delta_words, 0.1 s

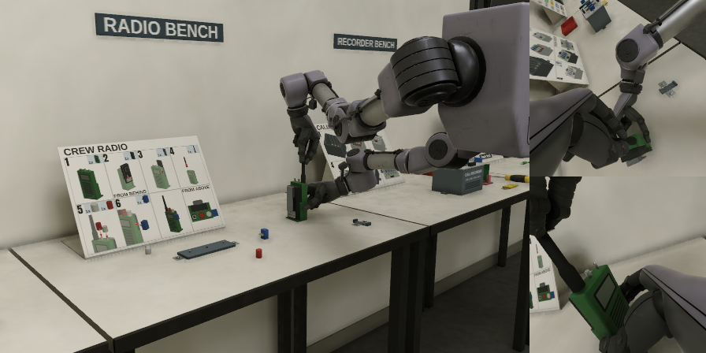R 106 385 1522, -70 50 -51, -59 -1 81, 54, tips 15 13 124, 24 82 126, 5 82 125, -12 43 55, -28 40 51. L 118 235 1505, -23 94 -24, -66 -33 -68, 0, tips 16 -38 124, 21 -55 125, 5 -52 124, -12 -41 58, -27 -39 52. Base. Camera 1229, 0 19 98, 100 1 0

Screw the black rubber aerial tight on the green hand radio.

R down 1 near 1 tipaway 0 close 15t502534492i502484498m498482495r500500500l500500500 L near 1 cw 27t501484494i499510496m500506497r500499499l500499499
